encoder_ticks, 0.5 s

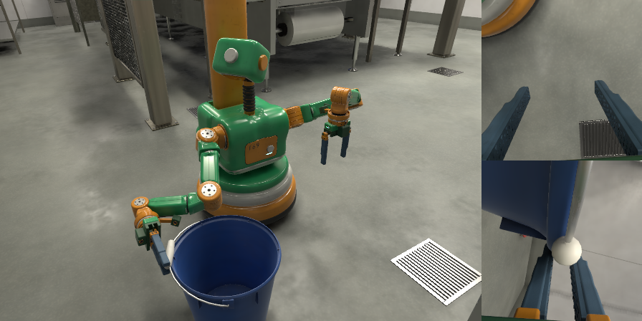R joints 68 16 98 97 16 -113 -10, 424 -458 270, 100 -1 -8, 8 15 99, 18. L joints 120 62 -84 119 119 -110 63, 277 207 289, 0 0 -100, 0 100 0, 80. Torso joints 16. Camera 1009 -536 893, -76 39 -52, 48 88 -4
2826,2226,3168,3148,2234,760,1932,18,3412,2749,1092,3399,3406,791,2768,80,16

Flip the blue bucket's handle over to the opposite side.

2819,2234,3200,3123,2246,764,1936,15,3412,2750,1092,3399,3406,791,2768,80,16
